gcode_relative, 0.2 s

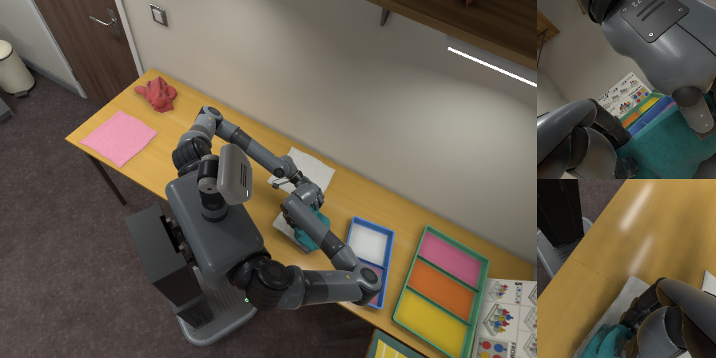R 389 -45 947, 22 -57 -79, -28 74 -61, 5, tips 16 36 123, 24 58 125, 6 58 125, -13 54 120. L 501 3 949, 19 -49 -85, -31 79 -53, 5, tips 18 -40 122, 25 -63 126, 6 -62 125, -13 -55 122. Base. Camera -67 -304 2115, 34 38 -86, 85 -51 11

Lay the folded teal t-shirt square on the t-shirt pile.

T1 G91 G1 X-3.4 Y9.5 Z-11.4 A-0.4 B0.0 C0.0 S0.0
T2 G91 G1 X-4.3 Y10.4 Z-11.2 A0.0 B0.0 C0.0 S0.0
